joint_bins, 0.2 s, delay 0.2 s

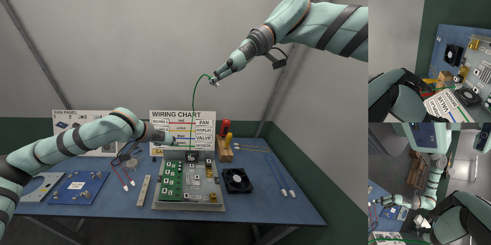R joints 121 62 -90 75 -38 90 30, 483 -74 544, 41 59 -69, -82 57 0, 4, tips 14 28 104, 13 51 105, 5 38 53. L joints 65 58 -44 124 90 -72 -4, 464 78 306, 56 0 -83, 0 100 0, 33, tips 13 -8 105, 13 -71 105, 5 -36 62. Torso joints 296. Base. Camera 123 3 643, 82 3 -57, 3 -100 0

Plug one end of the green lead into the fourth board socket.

128 128 128 128 128 128 128 0 128 128 128 128 128 128 128 128 128 128 128 128 128 128 128 128 106 128 128 128 128 128 128 128 128 128 128 128 128 128
